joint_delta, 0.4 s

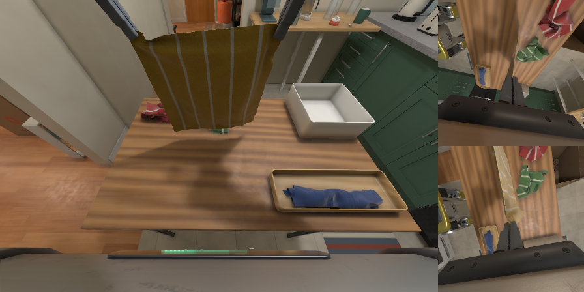R joints 107 32 -76 78 110 -104 -37, 482 -126 1231, 0 25 -97, 100 0 0, 2. L joints 127 43 -110 79 135 -86 125, 483 182 1231, 0 -42 -91, 100 0 0, 2. Torso joints 475. Base. Head 0 54. Camera 113 0 1338, 58 0 -81, 0 -100 0

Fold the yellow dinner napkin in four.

R479513496527488522504501 L495509478525497533494501
